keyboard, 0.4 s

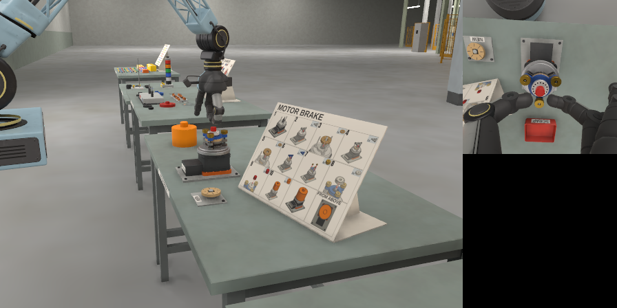R -61 288 1377, 0 100 0, -30 0 95, 24, tips 0 -25 158, 30 124 157, 0 22 160, -30 124 157. Base. Camera 472, 0 28 96, 100 0 0

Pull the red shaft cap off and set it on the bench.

> f14
